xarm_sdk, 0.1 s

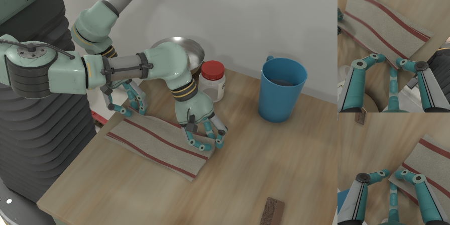R 723 -11 27, 48 -3 -88, -87 3 -48, 16, tips 0 -20 147, 10 6 145, -14 8 146. L 491 -7 29, 44 -6 -90, -48 -86 -18, 23, tips 0 14 146, 27 -15 147, -12 -7 146. Camera 922 -551 759, -34 58 -74, 87 48 -2
right.set_servo_cartesian([722.9, -10.5, 27.3, -151.1, -0.7, -92.3])
right.set_gripper_position(94)
right.move_thumb(0.0, -20.1, 146.7)
right.move_index(10.5, 5.6, 145.2)
right.move_middle(-13.6, 7.6, 146.2)
left.set_servo_cartesian([490.8, -7.5, 29.0, -168.9, -24.0, -33.9])
left.set_gripper_position(138)
left.move_thumb(0.0, 14.0, 145.9)
left.move_index(26.8, -15.5, 147.3)
left.move_middle(-11.8, -7.1, 146.1)

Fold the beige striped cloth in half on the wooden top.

right.set_servo_cartesian([723.7, -5.0, 28.1, -151.1, -0.7, -92.3])
right.set_gripper_position(191)
right.move_thumb(0.0, -20.6, 146.7)
right.move_index(21.5, 12.6, 147.1)
right.move_middle(-20.0, 12.1, 146.9)
left.set_servo_cartesian([490.8, -0.3, 29.7, -168.9, -24.0, -33.9])
left.set_gripper_position(199)
left.move_thumb(0.0, 25.8, 146.3)
left.move_index(18.2, -10.6, 146.9)
left.move_middle(-21.2, -11.8, 146.2)
